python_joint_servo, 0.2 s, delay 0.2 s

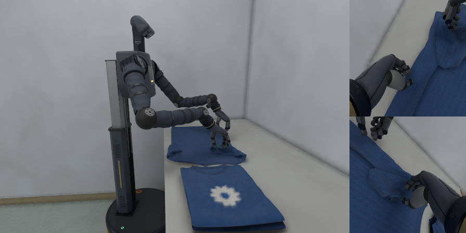R joints 25 44 -47 103 27 -55 35, 531 -203 50, 3 1 -100, 97 25 4, 26, tips 15 26 124, 21 68 125, 4 68 125, -13 68 122, -28 70 109. L joints 36 8 -44 81 21 -74 18, 576 11 68, -11 5 -99, -90 41 12, 13, tips 15 -33 124, 21 -61 125, 4 -61 126, -13 -62 122, -28 -64 109. Torso joints 802. Base. Camera 378 -1178 447, -9 97 -23, 100 9 -2
right.servo_j([0.437, 0.764, -0.826, 1.792, 0.464, -0.952, 0.605])
right.gripper.move(0.026)
right.move_thumb(0.015, 0.026, 0.124)
right.move_index(0.021, 0.068, 0.125)
right.move_middle(0.004, 0.068, 0.125)
right.move_ring(-0.013, 0.068, 0.122)
right.move_little(-0.028, 0.070, 0.109)
left.servo_j([0.632, 0.137, -0.770, 1.408, 0.364, -1.290, 0.321])
left.gripper.move(0.013)
left.move_thumb(0.015, -0.033, 0.124)
left.move_index(0.021, -0.061, 0.125)
left.move_middle(0.004, -0.061, 0.126)
left.move_ring(-0.013, -0.062, 0.122)
left.move_little(-0.028, -0.064, 0.109)
torso.move(0.802)
base.move(0.000, 0.000, 0.000)

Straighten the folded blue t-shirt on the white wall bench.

right.servo_j([0.409, 0.738, -0.833, 1.738, 0.422, -0.904, 0.611])
right.move_thumb(0.015, 0.026, 0.125)
right.move_middle(0.004, 0.067, 0.125)
left.servo_j([0.648, 0.050, -0.802, 1.230, 0.344, -1.185, 0.293])
left.gripper.move(0.014)
left.move_thumb(0.015, -0.032, 0.124)
left.move_index(0.021, -0.062, 0.125)
left.move_ring(-0.013, -0.062, 0.121)
